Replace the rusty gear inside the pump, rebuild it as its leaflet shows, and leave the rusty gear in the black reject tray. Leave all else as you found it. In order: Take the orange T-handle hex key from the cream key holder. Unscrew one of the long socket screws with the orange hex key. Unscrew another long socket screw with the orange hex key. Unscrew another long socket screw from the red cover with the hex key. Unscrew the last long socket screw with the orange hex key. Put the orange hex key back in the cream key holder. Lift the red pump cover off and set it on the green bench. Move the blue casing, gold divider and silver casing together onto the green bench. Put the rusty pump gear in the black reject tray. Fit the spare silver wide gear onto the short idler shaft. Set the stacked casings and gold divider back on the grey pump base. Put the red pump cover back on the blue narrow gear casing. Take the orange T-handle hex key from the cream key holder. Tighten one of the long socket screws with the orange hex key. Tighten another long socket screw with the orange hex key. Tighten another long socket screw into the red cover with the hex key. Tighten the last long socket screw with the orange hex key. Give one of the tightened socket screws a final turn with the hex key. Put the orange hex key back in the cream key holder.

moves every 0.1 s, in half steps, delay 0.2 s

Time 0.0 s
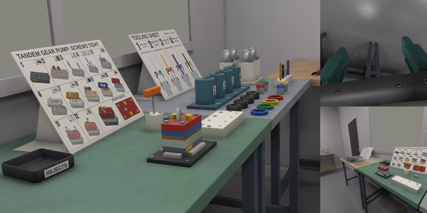C512 R612509353500600500492500400094e685487338

hold
B501500500
B505501500
B510501500
B514502500
B518503500
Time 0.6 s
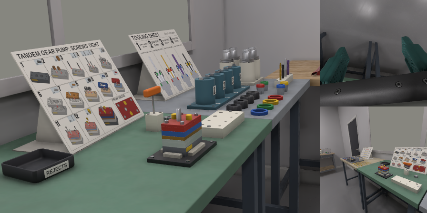C512 R610509353500600500492500400094e683487338

B523503500
B528503500
B531504500
R500500500 B534505500
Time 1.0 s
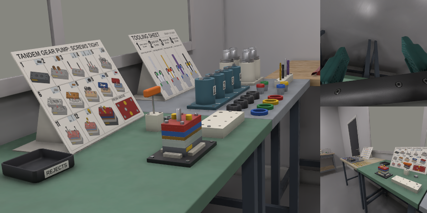C512 R602509353500600500492500400094e676487337

B537505500
B540505500
B542505500
B544505500
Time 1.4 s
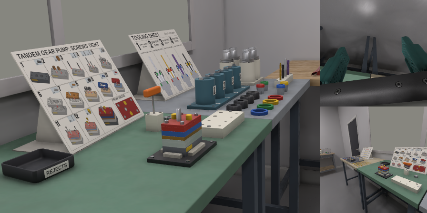C512 R586509352500600500492500400094e661487336

B545506500
B545506500
B544505500
B543505500
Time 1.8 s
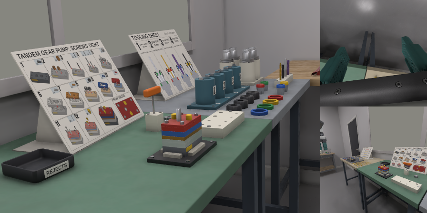C512 R566509351500600500492500400094e641487336

B543506500
B541506500
B539505499
B536504499
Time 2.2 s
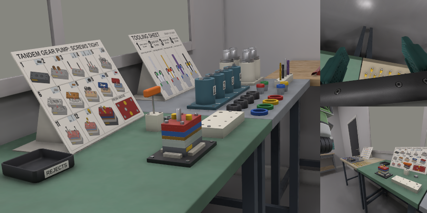C512 R545509350500600500492500400094e617487334

B533504500
B530504500
B526503500
B521503500
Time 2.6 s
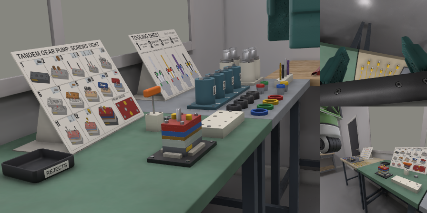C512 R531509350500600500492500400094e605487334

B516502500
B512502500
B508501500
hold
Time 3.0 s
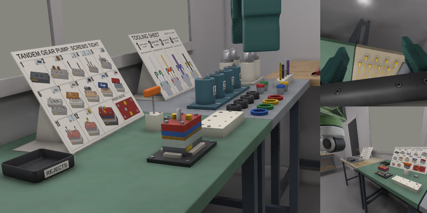C512 R523509349500600500492500400094e596487334

hold
hold
hold
hold
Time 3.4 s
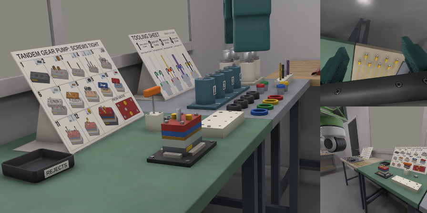C512 R521509349500600500492500400094e594487333

hold
R500494500
R500480500e500482500
R500464500e500464500
R500452500e500454500
R500450500e498454500
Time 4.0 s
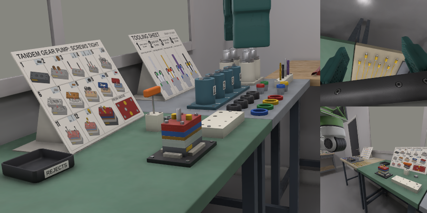C512 R521507349500600500492500400094e594485333

R500452502e498456500
R500460502e500460500
R500476500e504470500
hold
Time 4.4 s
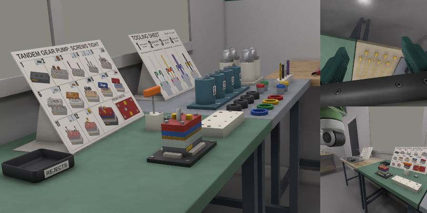C512 R521497349500600500492500400094e593475334

hold
hold
hold
hold
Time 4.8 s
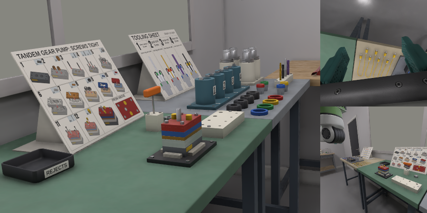C512 R521494349500600500492500400094e594472333

R494520505500506500460e504500500
R487546508500512500460e508494501
R479572512500518500460e510486503
R472588519500522500500e504484502
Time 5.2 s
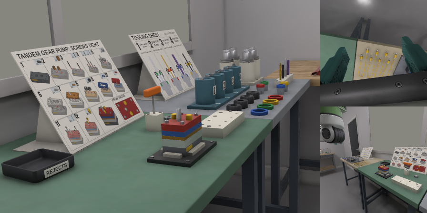C512 R520499350500600500488500401094e595471334

R465594528500524500460e486480502
R460594535500526502461e470506497
R455588543500526502500e449530496
R450580552500526502500e433562496
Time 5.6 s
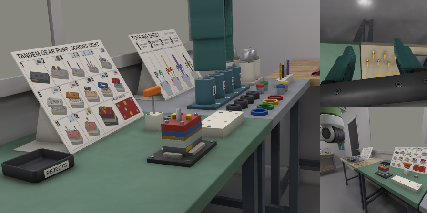C512 R514516354501600500473500404064e594468334

R500500500500500500500e500500500
hold
hold
hold
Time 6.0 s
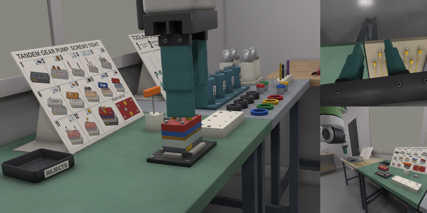C512 R510524358501600500466500406038e586474333

hold
hold
R500498500e500512498
Re494526499
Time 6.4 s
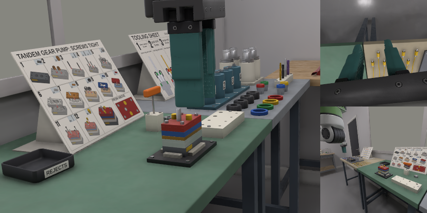C512 R510524358500600500466500406038e589471333

Re496540496
R498502502e494540497
R493510509500504500500e490512499
R488522515500506500500e484490502
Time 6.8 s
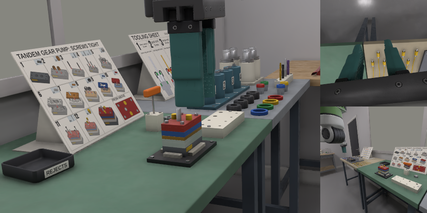C512 R510523358500600500466500406038e587478333

R484524518498508500500e484492500
R480526522500510500500e474508501
R500500500500500500500
hold
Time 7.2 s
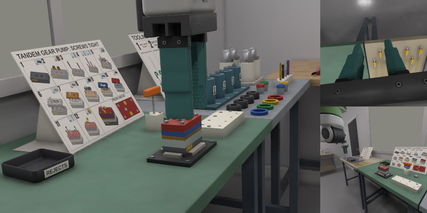C512 R507528361500600500461500408038e585477333

hold
hold
hold
hold
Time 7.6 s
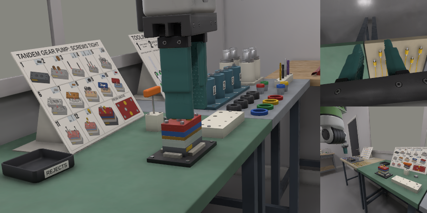C512 R508527360500600500462500407038e585478333

hold
R500500500e500496500
Re502490498
Re502486498
hold
Re500488500
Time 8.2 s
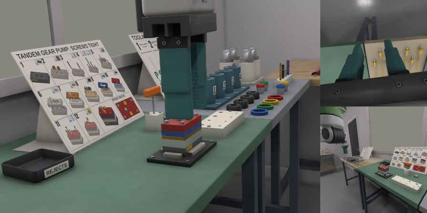C512 R508527360500600500462500407038e585477333

Re500486500
R502496500
Re502498500
hold
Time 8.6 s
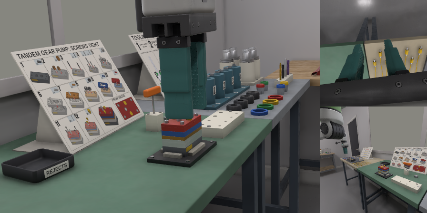C512 R508527360500600500462500407038e585473333

hold
hold
R496504504500502500500
R493508507
R491510509500504500500
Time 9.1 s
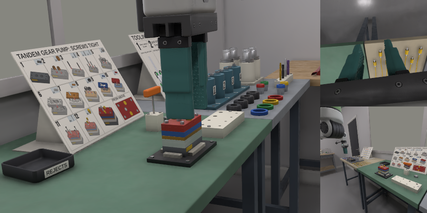C512 R508527360500600500462500407038e585473333

R489514511500506500500
R474532533500512500500
R454550558500520500500
R442552575500526500500e419550513
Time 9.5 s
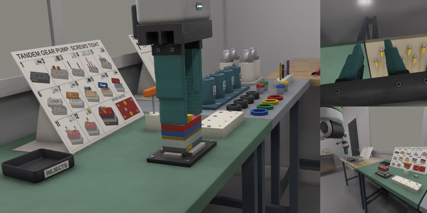C512 R506530362500600500459500409038e583475333

R441542581500526502500e412554522
R441532587500524502500
R444526591500524500500
R446520593500526500500e405500535
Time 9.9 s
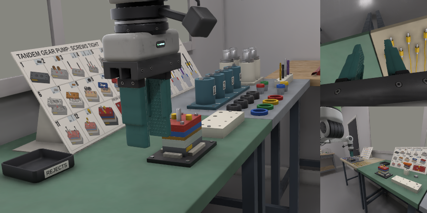C512 R493541379500600500443500418038e561486337

R451516596500526500500e408490539
R453508598500526502500e410492544
R455502600500526502500
R459500601500524500500
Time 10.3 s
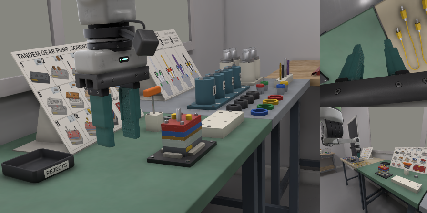C512 R483545397500600500430500429038e546485343

R464500605500524500500
R468500606500524500500
R474498606500526502500e429496568
R478498605502526502500e434496574
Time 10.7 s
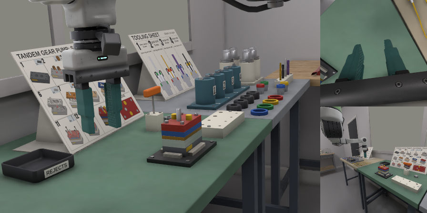C512 R473545421500600499417500445038e523486360

R480498607502524500500e440496573
R484500608500524500500e441500583
R488500610500526502500e447500585
R492500610500526502500e452496588
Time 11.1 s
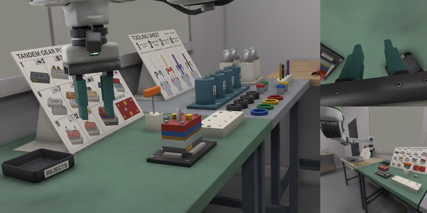C512 R469545441500600500409500459038e512486372

R496500609500524500500e458494587
R502498610502524500500
R506498610502526500500
R510500610500526502500
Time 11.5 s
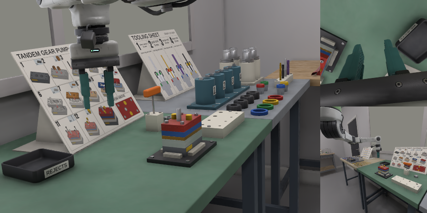C512 R467545465500600499403500477038e502485391

R514500609500524502500
R518498607500524500500
R522498606500526500500
R526500606502526502500
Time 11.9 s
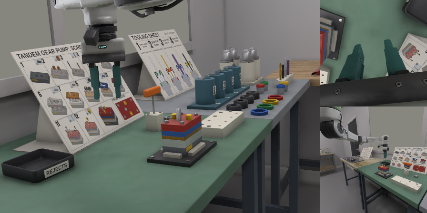C512 R469545492500600500400500498038e495486416

R532500605502526502500
R536500603500524500500e507496596
R540498602500524500500e511488597
R544498602500526502500
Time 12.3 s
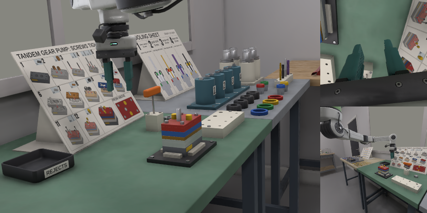C512 R474545512500600500401500515038e495486432

R546500599502526502500
R545500596502524500500
R540498588500522500500
R532498569500516500500
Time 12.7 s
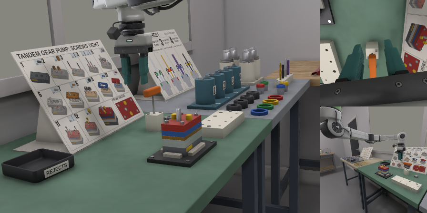C512 R483545534500600500406500534038e499485453

R519500546500510502500
R508500521502506502500
R505498507502502500500
hold
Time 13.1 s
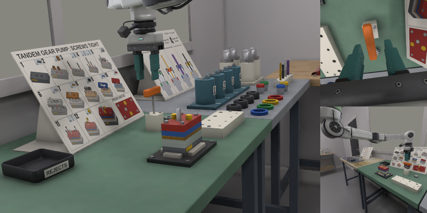C512 R490545548500600499411500545038e505485468

hold
R504518496e497502494
R507538491
R507556489
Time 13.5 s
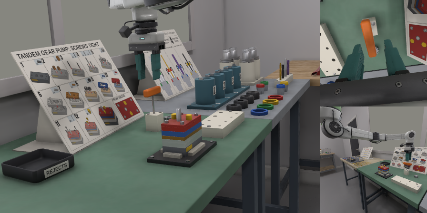C512 R491546550500600500411500546038e505485468

R507566493
R504570498
R502564500
R500552500
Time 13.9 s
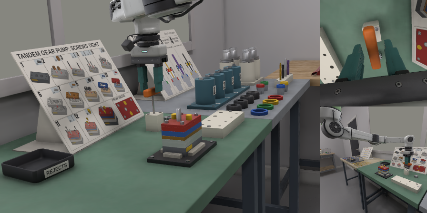C512 R492556548500600500411500546038e505490467

R500538498
R500518500
hold
hold
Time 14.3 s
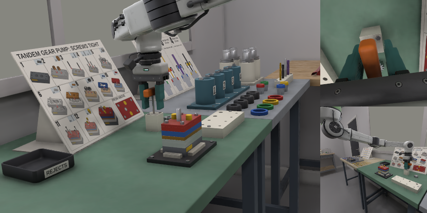C512 R492568548500600500411500546038e507496467

hold
hold
R500500500500500500462
hold
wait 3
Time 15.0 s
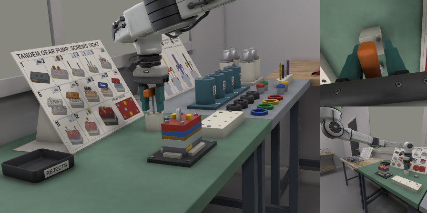C512 R492569548500600500411500546034e507497468

hold
R500494500
R500474500
R500448500e489468495
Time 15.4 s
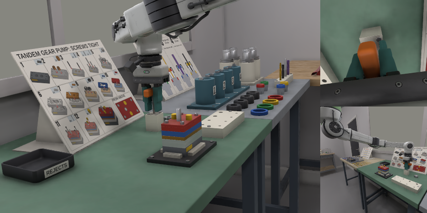C512 R492569548500600500411500546022e507497468

R500420500e485452494
R500402498500504500500
R503400490500518500500
R510410479500536500500
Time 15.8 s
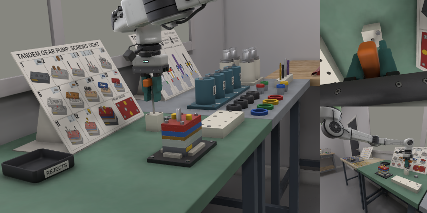C512 R492556548500600500411500546022e504488466

R514440464498556500500
R517468456498570500500e481482456
R519490454498576500500e483492454
R519498454500578498500e484498451
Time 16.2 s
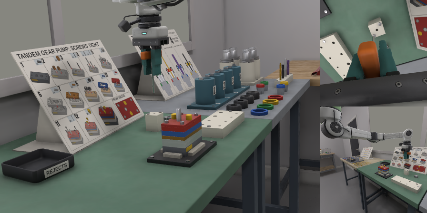C512 R494541543499600500426499567022e501482461

R521504453500578498500e485498455
R519504452500576500500
R521502453498578500500
R521500453498578500500
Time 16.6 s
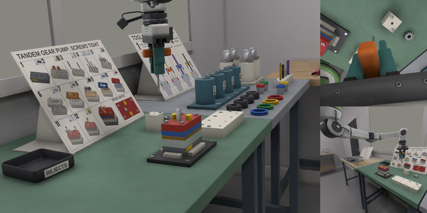C512 R498540533500600500474500597022e498481451

R521504453500578498500
R519504452500578498500e493498455
R521502453500578500500e493490455
R521502453500578500500
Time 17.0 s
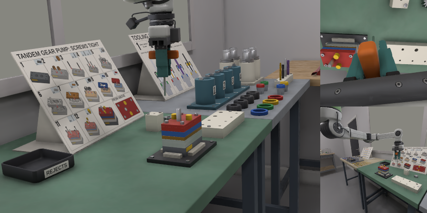C512 R502540523500600500531500595022e495482441

R521504453498578500500
R521502453498578500500
R521502453498576500500e499498460
R519502454500572498500e499490458
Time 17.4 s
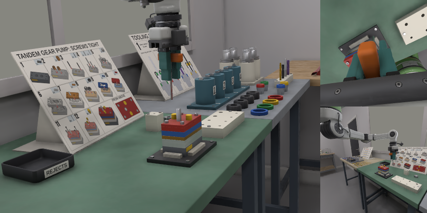C512 R507541513499600500579500562022e494481431

R516502464500558498500e500494468
R511502475500540500500e501502478
R507498489500522500500e501500492
Re500500498
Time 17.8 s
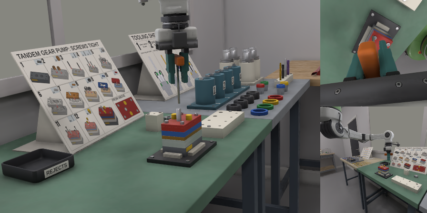C512 R511542504500600500599500515022e494481423

hold
hold
hold
hold
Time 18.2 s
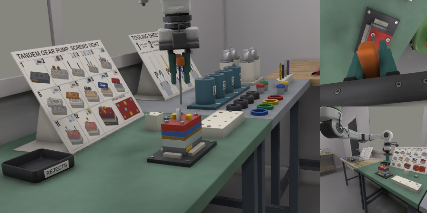C512 R512542502500600500600500505022e494481421

R498508498
R498516496
R500518496
R500516496500500498500
R500514498
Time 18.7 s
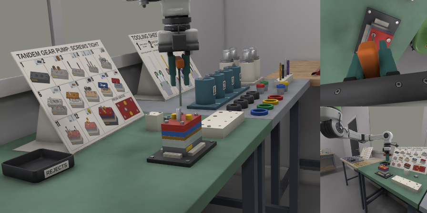C512 R511544502500600500600500505022e494482421

R500512500
R500510500
R500508500500494502500
R500504500500470500500
